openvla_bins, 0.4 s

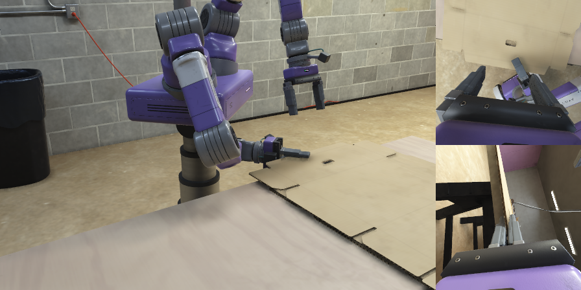R 257 38 1177, 93 11 -36, -3 -94 -34, 8. L 261 -108 1172, 18 98 8, -86 20 -47, 94. Camera 1267, -2 -94 -35

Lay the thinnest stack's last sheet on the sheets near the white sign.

128 128 128 131 129 129 98 128 128 128 128 128 128 255
